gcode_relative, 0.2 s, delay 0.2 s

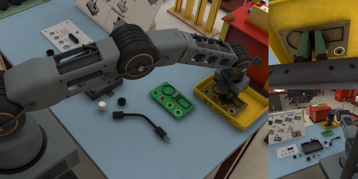R 702 -201 35, 25 1 -97, 1 -100 0, 11. Base. Camera 10 -482 787, 45 48 -75, 76 -65 4

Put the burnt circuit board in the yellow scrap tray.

G91 G1 X0.1 Y-0.1 Z-0.5 A0.0 B0.0 C0.0 S0.0
